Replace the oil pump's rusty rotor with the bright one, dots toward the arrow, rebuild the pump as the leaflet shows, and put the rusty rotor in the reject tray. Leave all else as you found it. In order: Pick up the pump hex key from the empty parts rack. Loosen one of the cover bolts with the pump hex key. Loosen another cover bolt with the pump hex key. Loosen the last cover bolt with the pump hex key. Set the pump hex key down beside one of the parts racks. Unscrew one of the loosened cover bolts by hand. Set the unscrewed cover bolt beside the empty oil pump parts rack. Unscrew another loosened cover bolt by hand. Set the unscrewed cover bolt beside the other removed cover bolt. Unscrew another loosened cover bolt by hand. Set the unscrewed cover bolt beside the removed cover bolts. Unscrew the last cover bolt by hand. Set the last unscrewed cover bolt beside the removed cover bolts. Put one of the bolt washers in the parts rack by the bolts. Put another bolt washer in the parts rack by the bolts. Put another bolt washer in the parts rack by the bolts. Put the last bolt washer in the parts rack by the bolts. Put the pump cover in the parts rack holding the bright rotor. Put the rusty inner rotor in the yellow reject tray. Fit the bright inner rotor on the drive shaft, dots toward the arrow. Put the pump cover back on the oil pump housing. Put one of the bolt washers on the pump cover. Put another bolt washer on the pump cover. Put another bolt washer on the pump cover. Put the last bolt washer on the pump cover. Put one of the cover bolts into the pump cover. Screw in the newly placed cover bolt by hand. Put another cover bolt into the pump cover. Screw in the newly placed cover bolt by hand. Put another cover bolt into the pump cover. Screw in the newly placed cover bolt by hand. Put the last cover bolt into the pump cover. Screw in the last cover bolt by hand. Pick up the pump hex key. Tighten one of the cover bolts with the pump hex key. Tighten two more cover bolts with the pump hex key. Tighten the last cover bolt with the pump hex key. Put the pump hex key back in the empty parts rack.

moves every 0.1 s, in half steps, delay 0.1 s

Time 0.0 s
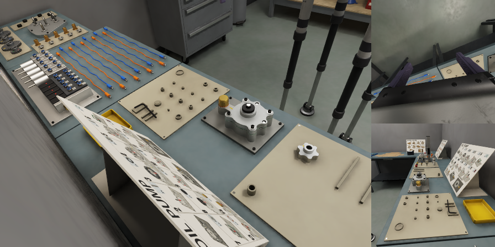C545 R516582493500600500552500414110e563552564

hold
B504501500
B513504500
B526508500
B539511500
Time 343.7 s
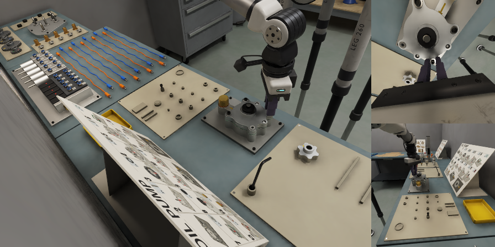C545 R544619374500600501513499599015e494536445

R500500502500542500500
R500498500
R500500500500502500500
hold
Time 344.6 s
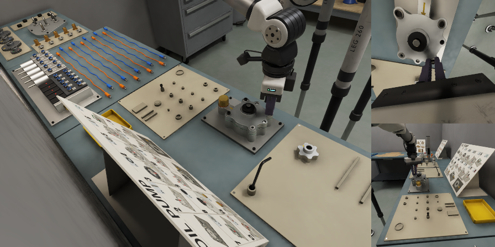C545 R544619374500600500538500592010e495535445

hold
R502500502500498500497
R502500502500478500500
R502500500500454500500
R502500500500428500500
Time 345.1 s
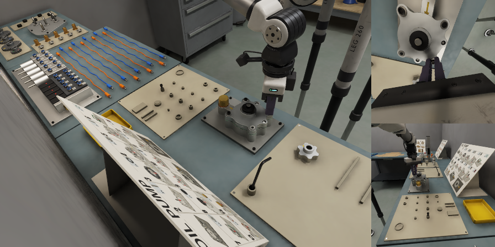C545 R544619374500600500528500596009e495535445

R502502500500404498500
R502502502500394498500
R502500502500392500500
R502500502500390500500
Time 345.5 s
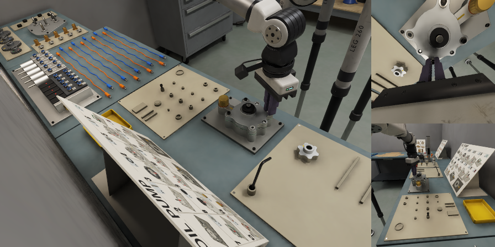C545 R543619373500600500460500591009e494539446

R502500502500390500500
R502500502500390500500
R502500502500390500500
R502500502500392498500e492528502
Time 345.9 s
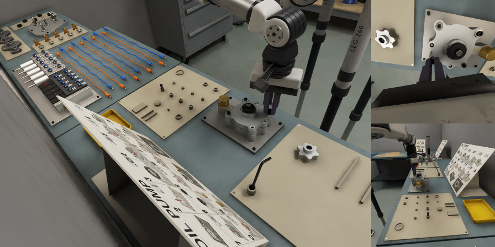C545 R544618373499600500406500533009e493543446

R500500502500392498500
R500500502500390500500
R500500502500390500500
R500500502502392500500
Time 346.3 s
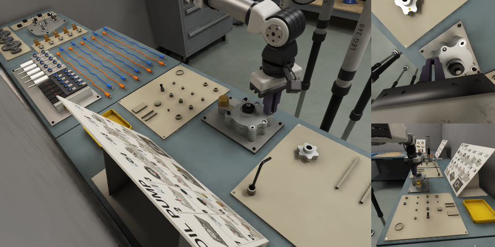C545 R544618373500600499411500454009e491547447

R500500502500392500500e498522502
R500500502500392500500
R500500500500392500500
R500500500500392500500
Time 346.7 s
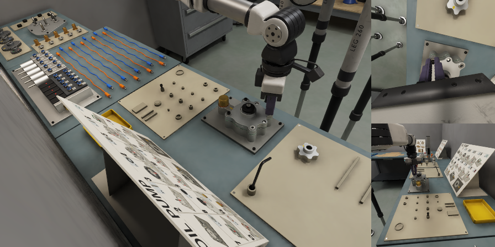C545 R544618373500600499473500404009e491551447

R500500500500392500500
R500500502500392500500
R500500502500392500500
R500500502500394500500e498518498
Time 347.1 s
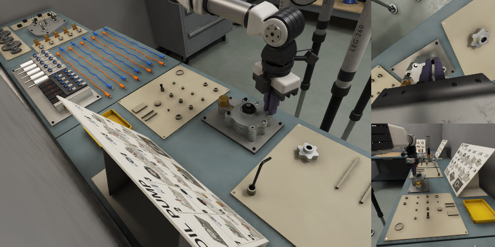C545 R544618373501600499551499414009e491554447

R500500502500394500500
R500500500500392500500
R500502500500392500500
R500500500500408500500e500512498
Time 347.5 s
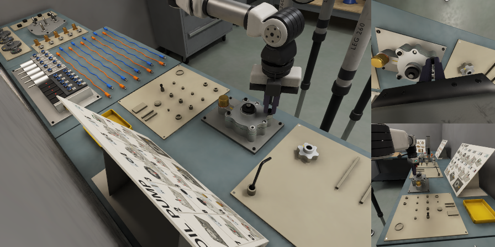C545 R544618374501600500598499478009e490557447

R500500500500430500500
R500500500500458500500
hold
hold
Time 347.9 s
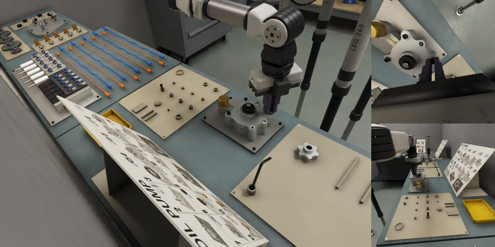C545 R544618374501600500598499522009e490558447

hold
R500498500
R500496500
R500494500
R500492500
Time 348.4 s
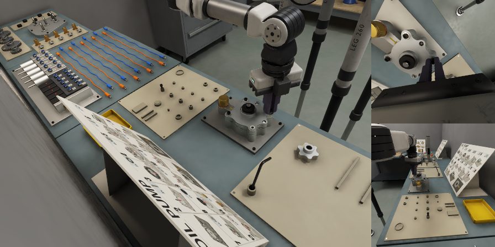C545 R544618374501600500598499522009e490558447

R500490500
R500488500
R500488500
R502490500
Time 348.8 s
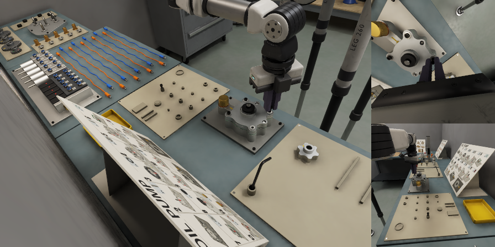C545 R544616374501600500598499522009e490557447

R502490500
R500488500
R500488500
R500488500
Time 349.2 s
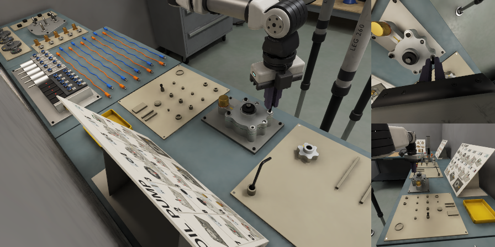C545 R544613374501600500598499522009e490556447

R500488500
hold
R500498500
hold
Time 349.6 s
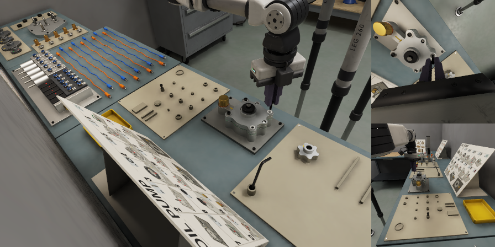C545 R544611374501600500598499522009e490555447

hold
R494492502500506500500
R488486504500514502500
R482480509500522502500
R476476511500528502500
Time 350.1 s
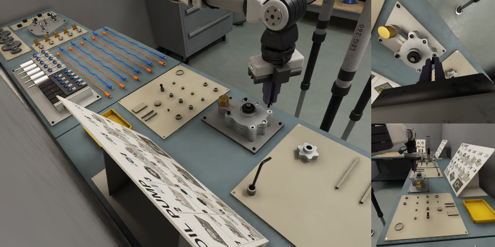C545 R542609374500600500599500515009e490554448

R469480515500532500500
R465490521500534500500
R463496523500536500500
R465498523500534500500
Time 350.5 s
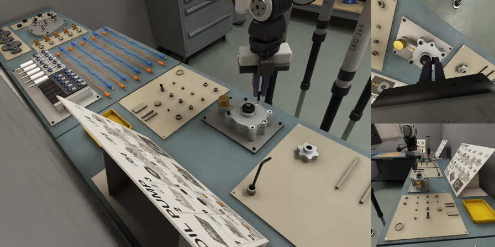C545 R535606378500600500600500490009e491551455

R463500523500534500500
R461500525500534502500
R459500526502534502500
R459500526502534500500
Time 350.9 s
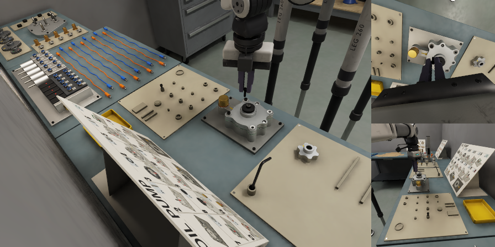C545 R527606384499600500594501465009e492550465

R453506528500534500500
R445512532500534500500
R439514534500534500500
R437512536500534500500
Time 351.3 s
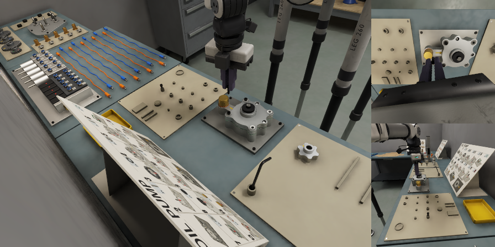C545 R516607390500600501581501442009e494551476

R437512536500536500500
R439514536500534500500
R437516536500534502500
R437516538500534502500
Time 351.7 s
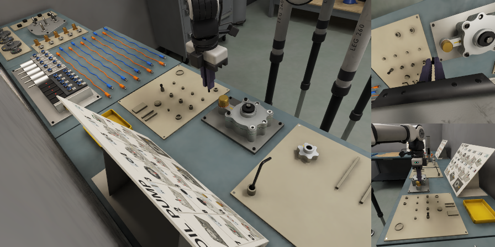C545 R503610398500600500563500423009e498552487

R437516538500534500500
R439516538500534500500
R439516540500534500500
R437516540500534502500
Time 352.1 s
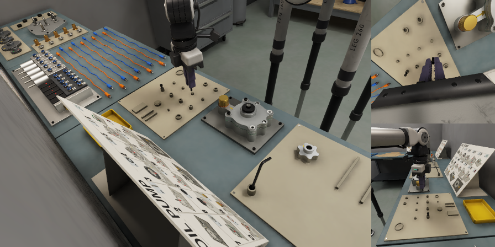C545 R489614406500600500541500409009e501554495

R435516540500536502500
R439518538500534500500
R447518532500530500500
R459520526500526500500
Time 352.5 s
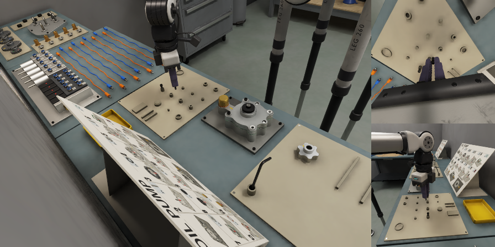C545 R475618415500600500516500401009e504556500

R477524515500520502500
R492528506500514502500e500520502
R498518500
R500508500500502500500
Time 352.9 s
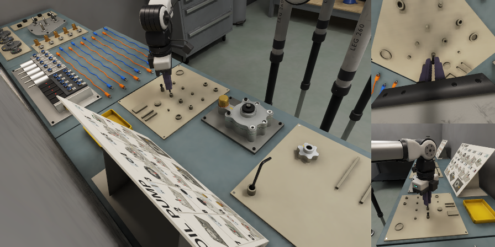C545 R471623417500600500503500400009e505559501

hold
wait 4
R502500498
R504502498
hold
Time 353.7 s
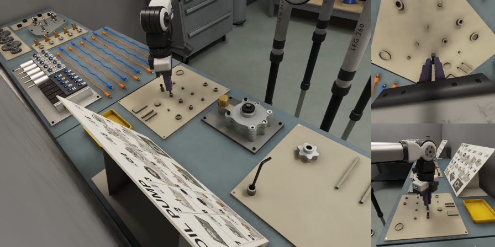C545 R471623417500600500503500400009e505560501

hold
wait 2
R500502498
hold
hold
